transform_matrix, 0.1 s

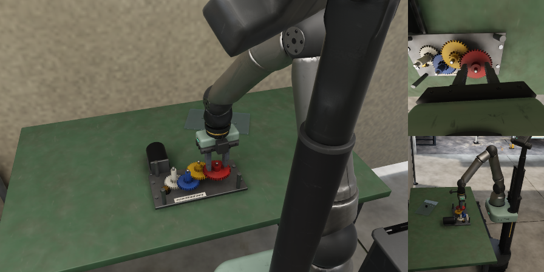R 409 107 70, 0 0 -100, 8 -100 0, 40. Base. Camera -287 332 750, 76 -20 -62, -26 -97 0
matrix: 0.997 0.082 -0.001 0.409 0.082 -0.997 -0.004 0.107 -0.001 0.004 -1.000 0.070; gripper: 0.040
base: 0.000 0.000 0.000

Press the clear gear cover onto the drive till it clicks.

matrix: 0.997 0.082 -0.001 0.409 0.082 -0.997 -0.004 0.107 -0.001 0.004 -1.000 0.083
